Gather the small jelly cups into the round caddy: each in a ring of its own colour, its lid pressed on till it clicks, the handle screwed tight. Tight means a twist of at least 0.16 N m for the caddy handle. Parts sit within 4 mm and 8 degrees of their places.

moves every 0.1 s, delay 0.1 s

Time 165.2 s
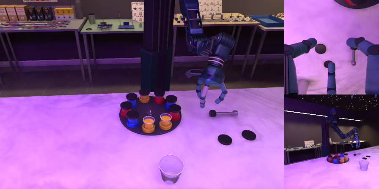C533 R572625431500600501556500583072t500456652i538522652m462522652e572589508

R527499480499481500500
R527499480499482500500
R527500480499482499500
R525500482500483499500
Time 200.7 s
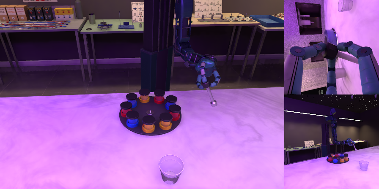C533 R571614448479523405544589512030t500477653i520511652m480512652e565616566

R466500485502501526500
R461500482504503523500
R458499481504506517500
R458500481502508508500
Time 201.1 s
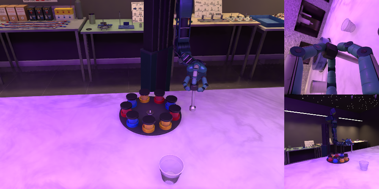C533 R555614441470517406510598515030t500477653i520511652m480512652e564616564

R464499483501508502500
R473499487500506500500
R484499493500504500500
Rt500520491i480489490m517490492
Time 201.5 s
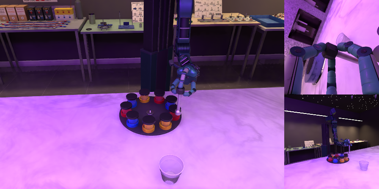C533 R541614435460517410507599516030t500477653i520511652m480512652e564615556

hold
hold
R500500500
hold
hold
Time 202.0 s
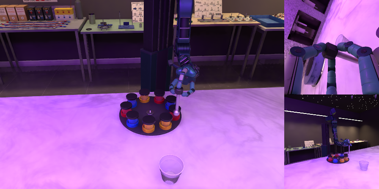C533 R540614435459517410507598516030t500477653i520511652m479512652e563615555

B496500500
B485500500
B470500500
B457500500
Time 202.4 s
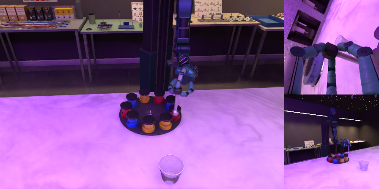C533 R538615437459518411507598516030t500477653i520511652m479512652e562615557

B448500500
B444500500
B446500500
Rt500520490i480490489 B453500500
